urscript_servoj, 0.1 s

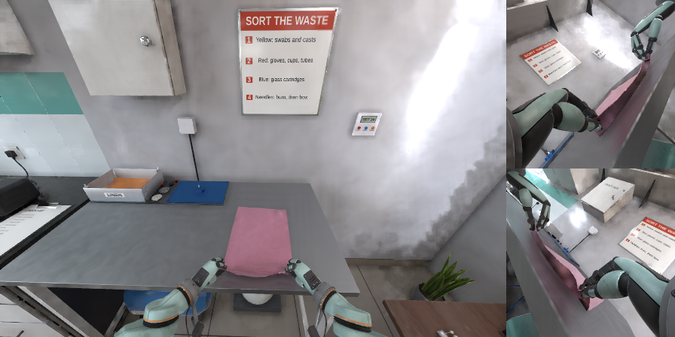R joints 4 37 -35 116 -5 -21 46, 426 -108 31, 56 35 -75, 64 39 66, 0, tips 12 37 105, 20 41 105, 5 42 106. L joints 6 41 -40 116 -16 -23 62, 427 112 31, 57 -35 -75, -64 39 -66, 0, tips 13 -33 106, 17 -44 106, 3 -43 107. Torso joints 332. Base. Head 1 27. Camera 107 2 598, 87 2 -50, 2 -100 0
servoj([0.0620, 0.6441, -0.6173, 2.0234, -0.0800, -0.3714, 0.8077]) # right
rq_move(255) # right
set_thumb([0.012, 0.037, 0.105]) # right
set_index([0.020, 0.041, 0.105]) # right
set_middle([0.005, 0.042, 0.106]) # right
servoj([0.1087, 0.7159, -0.6905, 2.0277, -0.2841, -0.4013, 1.0892]) # left
rq_move(255) # left
set_thumb([0.013, -0.033, 0.106]) # left
set_index([0.017, -0.044, 0.106]) # left
set_middle([0.003, -0.043, 0.107]) # left
set_torso([0.332])
set_base([0.000, 0.000, 0.0000])
set_head([0.0247, 0.4734])

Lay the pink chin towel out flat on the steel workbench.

servoj([0.0263, 0.6327, -0.6138, 2.0241, -0.1088, -0.3486, 0.7953]) # right
set_thumb([0.015, 0.058, 0.096]) # right
set_index([0.016, 0.028, 0.099]) # right
set_middle([0.004, 0.034, 0.101]) # right
servoj([0.0723, 0.7026, -0.6845, 2.0272, -0.3177, -0.3772, 1.0792]) # left
set_thumb([0.015, -0.058, 0.096]) # left
set_index([0.016, -0.027, 0.098]) # left
set_middle([0.004, -0.032, 0.101]) # left
set_head([0.0266, 0.4745])
